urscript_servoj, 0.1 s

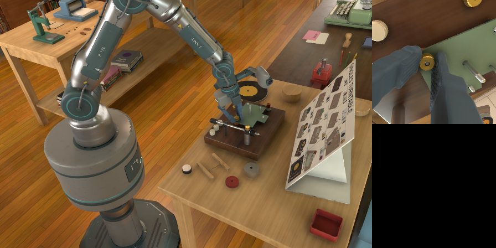R joints -19 31 114 10 23 66, 548 191 71, 20 14 -97, 81 54 24, 18. Torso joints 138. Base. Camera 662 -810 876, -24 73 -63, 97 23 -10
servoj([-0.3239, 0.5339, 1.9817, 0.1721, 0.3954, 1.1522])
rq_move(204)
set_torso([0.138])
set_base([0.000, 0.000, 0.0000])

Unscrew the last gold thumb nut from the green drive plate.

servoj([-0.2914, 0.5518, 1.9595, 0.3464, 0.4575, 0.5877])
rq_move(220)
set_base([0.000, 0.000, 0.0004])
